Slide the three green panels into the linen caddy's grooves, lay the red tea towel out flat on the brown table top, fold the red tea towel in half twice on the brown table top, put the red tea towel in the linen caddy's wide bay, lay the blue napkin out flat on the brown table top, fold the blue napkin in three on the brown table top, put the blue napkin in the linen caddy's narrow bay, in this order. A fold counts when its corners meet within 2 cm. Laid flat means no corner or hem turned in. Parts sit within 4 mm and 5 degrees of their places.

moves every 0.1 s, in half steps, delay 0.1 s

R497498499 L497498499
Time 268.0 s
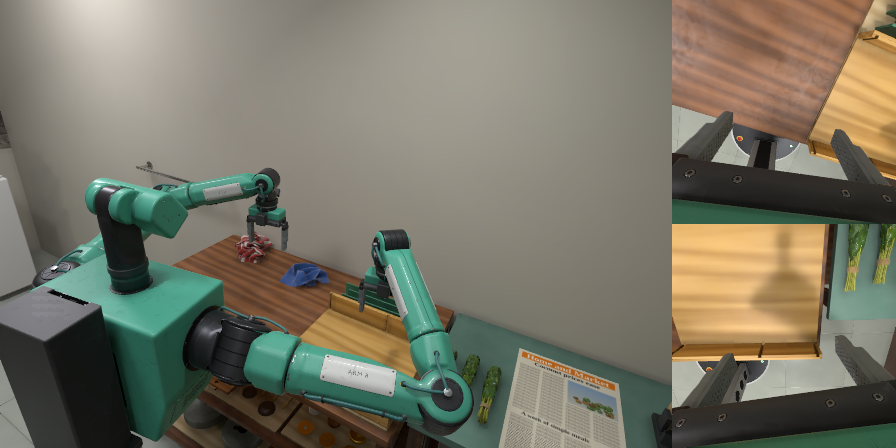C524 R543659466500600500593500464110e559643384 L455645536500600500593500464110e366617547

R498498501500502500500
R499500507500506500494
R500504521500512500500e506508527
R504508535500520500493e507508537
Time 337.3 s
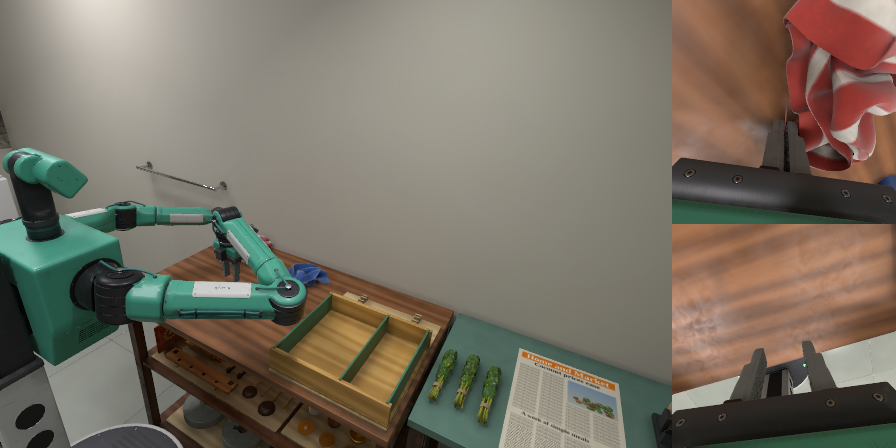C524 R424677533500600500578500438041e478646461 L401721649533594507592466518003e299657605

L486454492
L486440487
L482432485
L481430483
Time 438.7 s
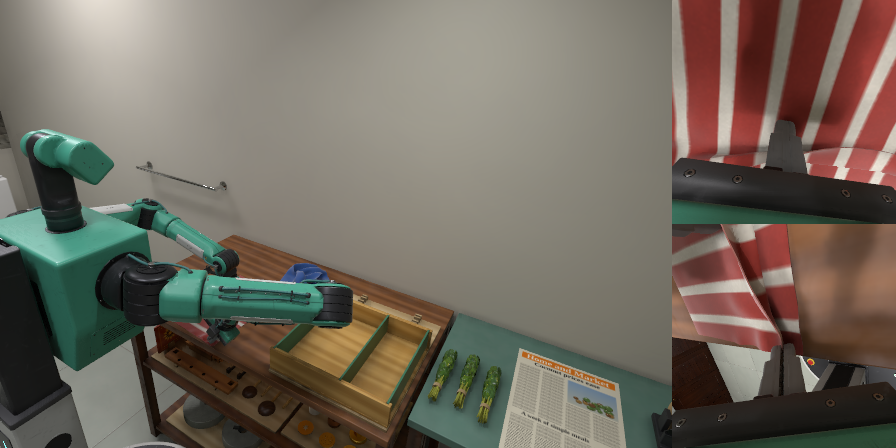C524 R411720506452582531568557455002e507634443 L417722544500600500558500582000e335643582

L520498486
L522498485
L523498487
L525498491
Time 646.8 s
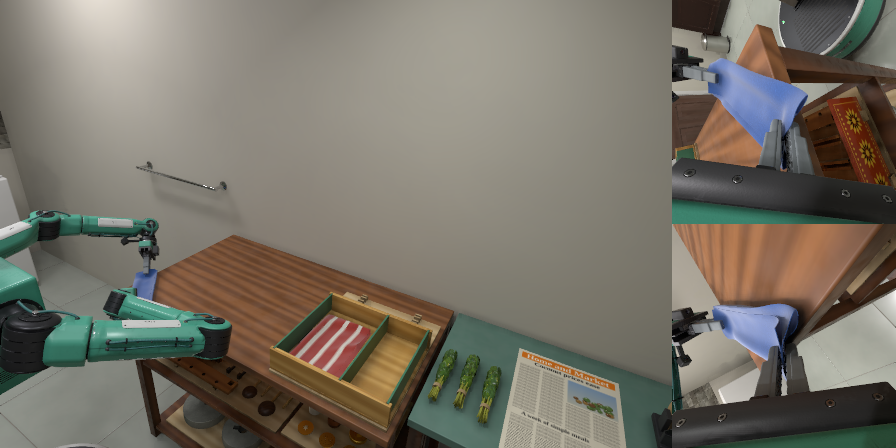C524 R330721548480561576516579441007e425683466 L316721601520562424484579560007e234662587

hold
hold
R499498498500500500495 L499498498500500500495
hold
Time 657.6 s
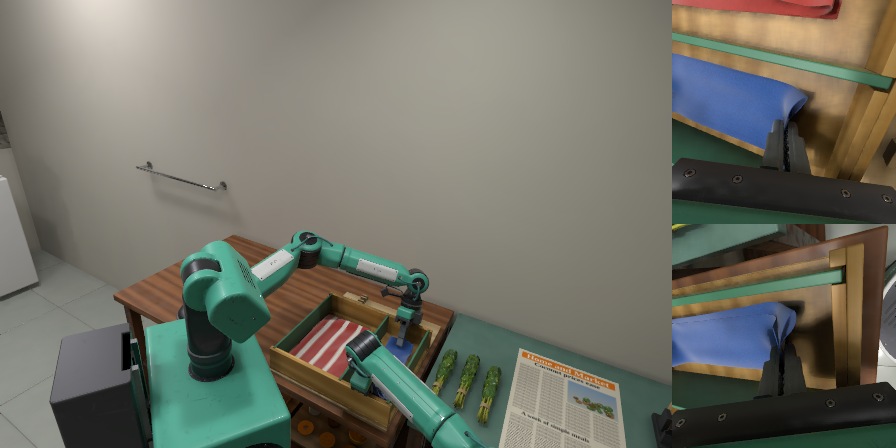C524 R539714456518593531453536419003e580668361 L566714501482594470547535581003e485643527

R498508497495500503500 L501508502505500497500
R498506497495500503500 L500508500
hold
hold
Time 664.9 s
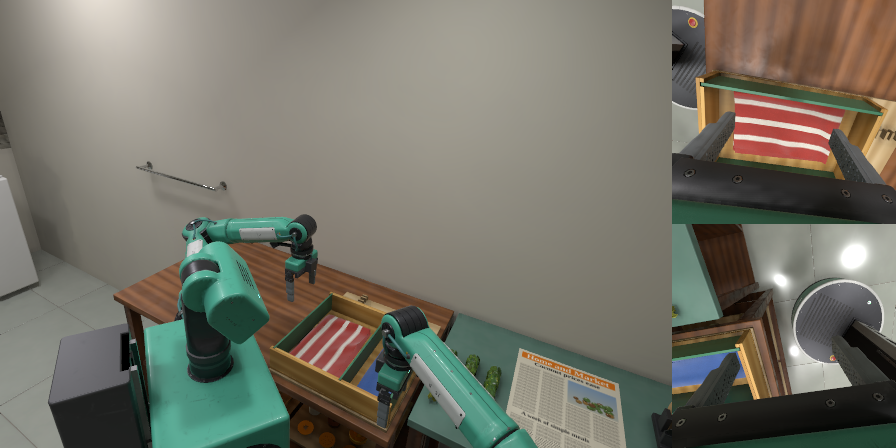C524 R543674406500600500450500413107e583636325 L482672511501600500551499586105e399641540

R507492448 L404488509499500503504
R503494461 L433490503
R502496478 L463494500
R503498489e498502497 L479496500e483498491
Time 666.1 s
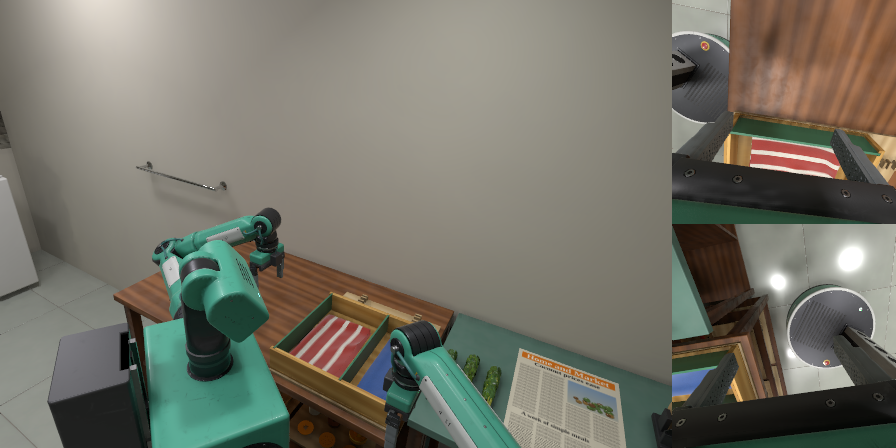C524 R546672393500600500450500413107e581638310 L457669514500600500551500586109e377657531

R501496477 L462494498
R500498484e495502491 L476496498e470484480
R501498493 L488498500
hold
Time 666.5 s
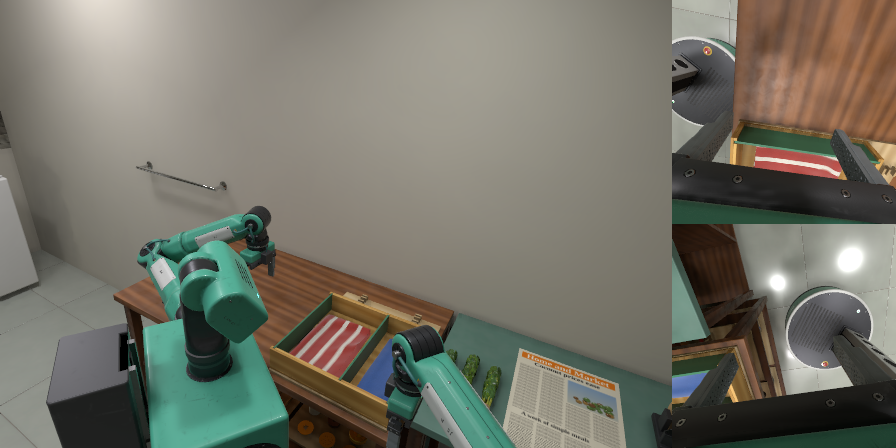C524 R546671389500600500450500413107e579638305 L451668514500600500551500586109e369655525

hold
hold
hold
hold
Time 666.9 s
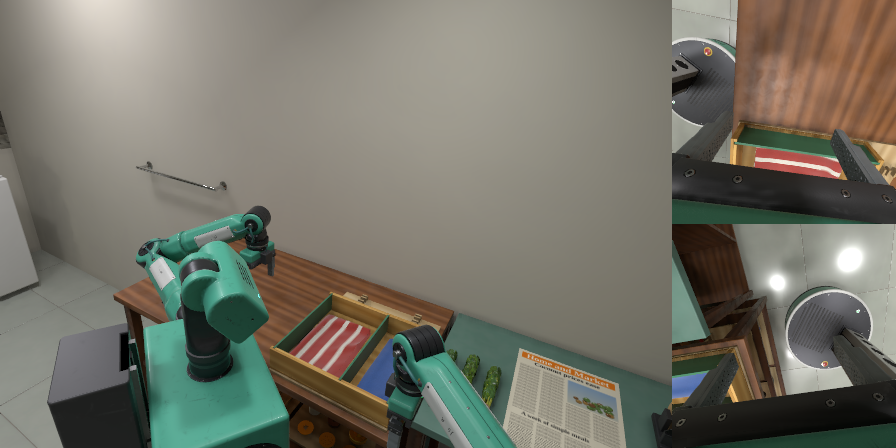C524 R546671389500600500450500413107e579638305 L450668514500600500551500586109e368655524

hold
hold
hold
hold
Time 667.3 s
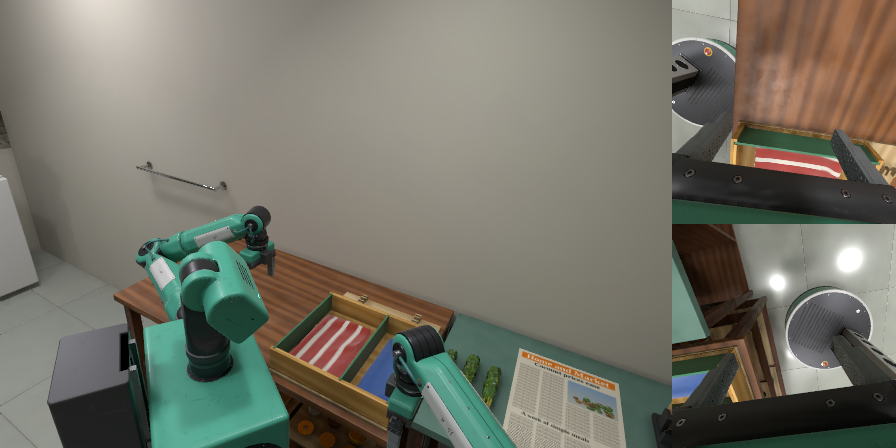C524 R546671389500600500450500413107e579638305 L450668514500600500551500586109e368655524

done
